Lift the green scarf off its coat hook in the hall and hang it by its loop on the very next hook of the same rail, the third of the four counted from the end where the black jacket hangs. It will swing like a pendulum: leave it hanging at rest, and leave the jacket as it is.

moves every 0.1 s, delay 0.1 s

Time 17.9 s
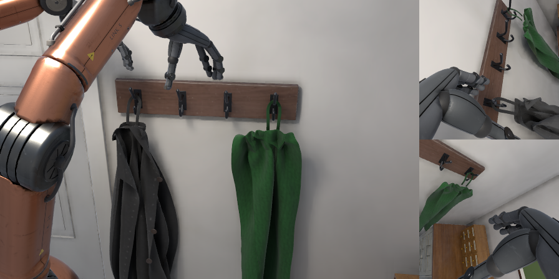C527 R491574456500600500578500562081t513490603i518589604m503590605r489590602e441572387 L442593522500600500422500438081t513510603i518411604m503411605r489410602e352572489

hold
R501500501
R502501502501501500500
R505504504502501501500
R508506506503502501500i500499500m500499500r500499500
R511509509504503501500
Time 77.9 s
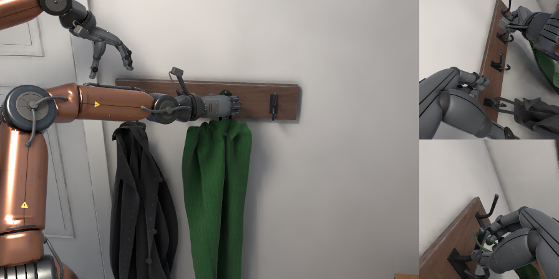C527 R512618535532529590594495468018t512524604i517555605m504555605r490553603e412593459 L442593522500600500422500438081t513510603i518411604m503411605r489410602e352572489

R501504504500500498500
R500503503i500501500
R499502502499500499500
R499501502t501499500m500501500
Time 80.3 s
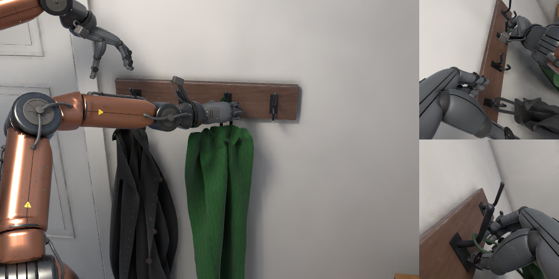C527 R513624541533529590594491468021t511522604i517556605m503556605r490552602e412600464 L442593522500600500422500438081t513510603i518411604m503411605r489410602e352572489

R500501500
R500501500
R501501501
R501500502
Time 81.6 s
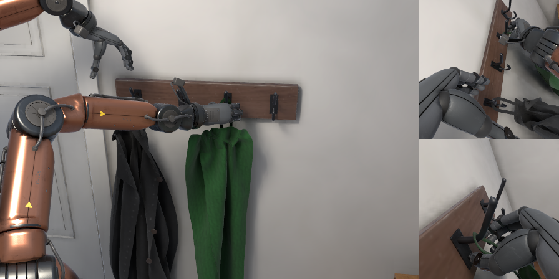C527 R513626541533529590594491468025t511520604i517558605m503558605r490557602e413601465 L442593522500600500422500438081t513510603i518411604m503411605r489410602e352572489

R499501497t502495501i500504500m500504500r500504500
R499501497
R499500497t501494500i500504500m500504500r500504500
R499500496t500495500
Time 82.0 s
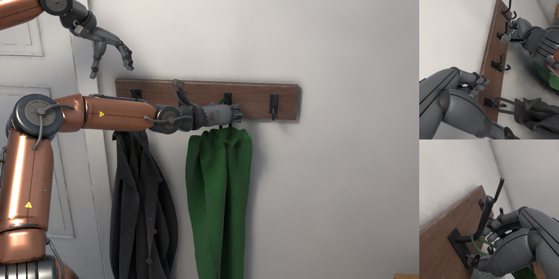C527 R513626541533529590594491468034t513516605i517562605m503562605r490562602e412600464 L442593522500600500422500438081t513510603i518411604m503411605r489410602e352572489

R498500495t500493500i500504500m500504500r500504500
R498500495t500494500
R499500494t500494500i500503500m500503500r500503500
R498500494
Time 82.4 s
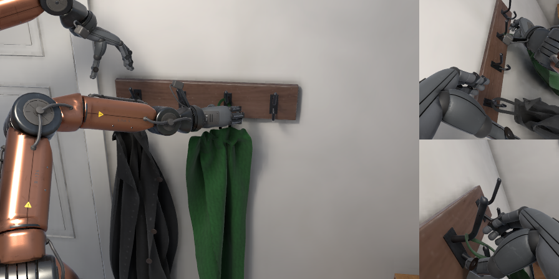C527 R513626539533529590594491468043t513510605i517566605m503566605r490566602e412599463 L442593522500600500422500438081t513510603i518411604m503411605r489410602e352572489

R498500494t500499500i500502500m500502500r500502500
R498500494t500502500
R498499493i500502500m500502500r500502500
R498499494
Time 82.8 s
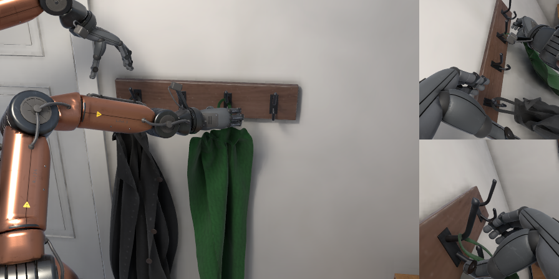C527 R512627536533529590594491468047t513508605i518568605m503568605r490568602e411597461 L442593522500600500422500438081t513510603i518411604m503411605r489410602e352572489

R499500494t499500500i500502500m500502500r500502500
R499499494
R498499494t499499500r500502500
R499499495t500499500i500501500m500501500
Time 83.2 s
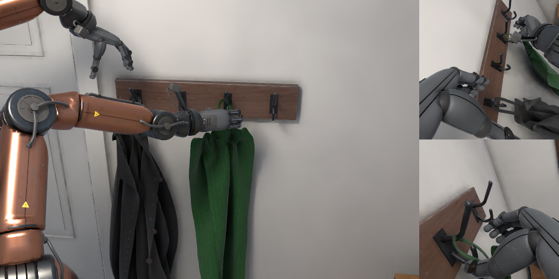C527 R511626534533529590594491468049t513509605i518570605m503570605r490570602e411595460 L442593522500600500422500438081t513510603i518411604m503411605r489410602e352572489

R499499496i500501500m500501500e497499499
R499499496t500499500i500501500e497500500
hold
hold
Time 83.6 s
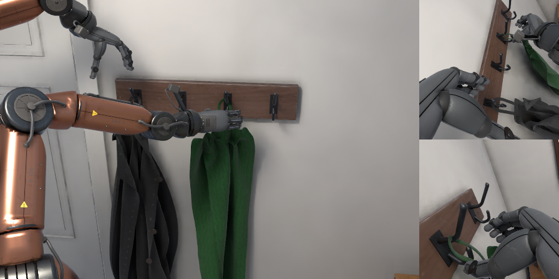C527 R511626532533529590594491468051t512508605i518571605m503571605r490572602e410594459 L442593522500600500422500438081t513510603i518411604m503411605r489410602e352572489

hold
hold
R500499498t500499500i500501500m500501500r500501500
R500499496t500498500i500502500m500502500r500502500
